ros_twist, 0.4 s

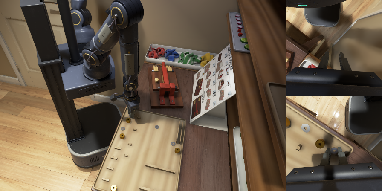R 157 -408 778, 0 0 -100, -2 100 0, 20. L 315 178 938, 0 0 -100, 0 100 0, 30. Base. Camera -89 -1067 1601, 31 65 -70, 92 -40 3

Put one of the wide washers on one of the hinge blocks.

right_twist: {linear: {x: 0.001, y: -0.001, z: 0.052}, angular: {x: 0.00, y: 0.00, z: 0.00}}
right_gripper: {position: 0.000}
left_twist: {linear: {x: 0.000, y: 0.000, z: 0.000}, angular: {x: 0.00, y: 0.00, z: 0.00}}
left_gripper: {position: 0.030}
cmd_vel: {linear: {x: 0.000, y: 0.000}, angular: {z: 0.000}}
